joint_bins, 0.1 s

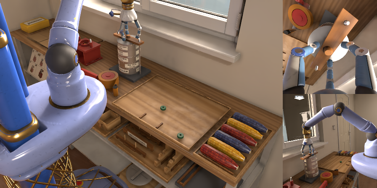R joints -38 47 -31 74 24 65 5, 588 192 967, 0 0 -100, 100 0 0, 67, tips 0 -40 150, 36 22 149, -36 21 149. Torso joints 556. Base. Camera -382 -800 1591, 59 55 -59, 68 -74 -2

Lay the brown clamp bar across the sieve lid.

128 128 128 128 128 128 128 250 128 120 126 136 133 126 122 131 126 128 128 128 128
